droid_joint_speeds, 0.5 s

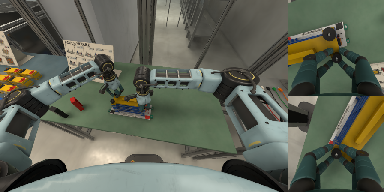R joints 83 18 -94 101 -98 86 -115, 402 7 137, 0 0 -100, 95 33 0, 12, tips 19 -14 131, 19 14 131, -19 14 131, -19 -14 131. L joints 67 42 -71 97 -107 95 118, 491 177 136, 1 0 -100, 41 91 0, 11, tips 19 14 131, 19 -14 131, -19 -14 131, -19 14 131. Torso joints 782. Base. Head 0 54. Camera 127 1 622, 58 0 -82, 0 -100 0

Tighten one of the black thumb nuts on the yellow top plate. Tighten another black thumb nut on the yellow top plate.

[0.04, 0.01, -0.04, 0.01, 0.02, -0.04, -1.12, 1.00, 0.000, 0.013, 0.000, 0.000, -0.010, 0.000, 0.000, -0.012, 0.000, 0.000, 0.012, 0.000, -0.07, -0.02, 0.09, 0.01, -0.05, 0.06, 1.12, 1.00, 0.000, -0.014, 0.000, 0.000, 0.012, 0.000, 0.000, 0.015, 0.000, 0.000, -0.014, 0.000, 0.000, 0.000, 0.000, 0.000, 0.00, 0.00]
